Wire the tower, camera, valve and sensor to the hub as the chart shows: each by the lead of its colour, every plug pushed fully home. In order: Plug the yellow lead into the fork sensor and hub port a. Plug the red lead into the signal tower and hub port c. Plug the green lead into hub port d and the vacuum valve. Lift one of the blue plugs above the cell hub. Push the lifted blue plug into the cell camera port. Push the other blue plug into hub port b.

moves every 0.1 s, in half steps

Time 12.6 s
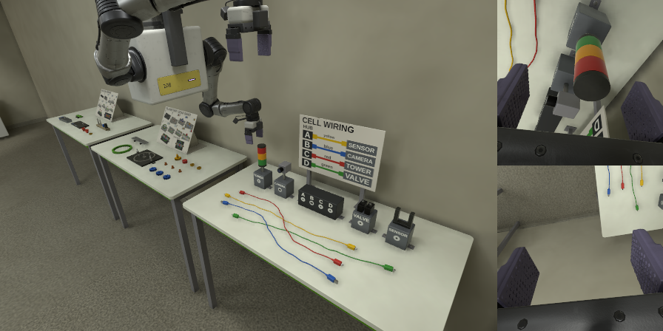C528 R501526440500600500568500574094e421496447 L498650599503600498551500586094e436616652

hold
hold
R502502502502502498500
R508508505502502496500
R513514509504504494500
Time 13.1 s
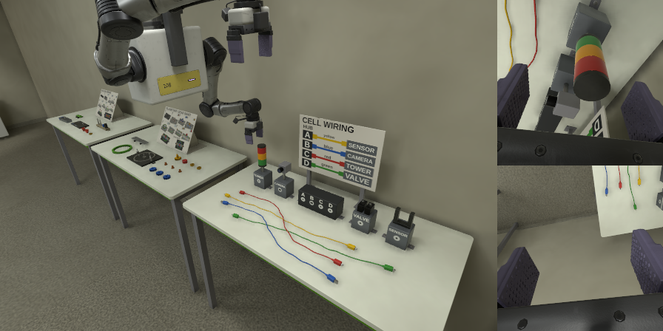C528 R502528441502600501569498573094e421496447 L499650599503600498551500586094e436616652

R519518516509508493500
R524524520511510489500
R528528524515512487500
R532530531519514486500
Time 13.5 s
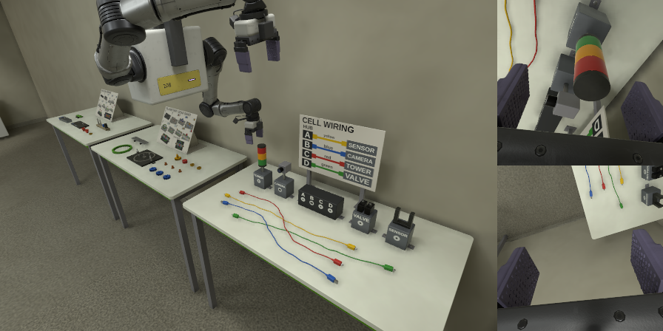C528 R508533445511599510574485566094e422500446 L499650599503600498551500586094e436616652

R535532535521518484500
R539532541526522482500
R540530545530524482500
R542528550536526483500e503548484
